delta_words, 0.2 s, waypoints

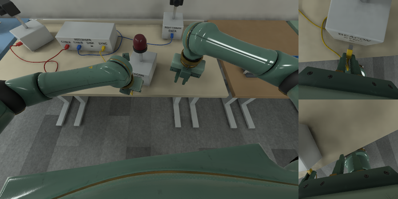R 133 426 323, -3 100 7, 95 5 -30, 24. L -72 469 313, 10 93 36, 96 0 -28, 14. Base. Camera 511, 0 88 47, 100 0 0

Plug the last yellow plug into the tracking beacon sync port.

R right 0 L down 1 away 6 close 14 B500500500
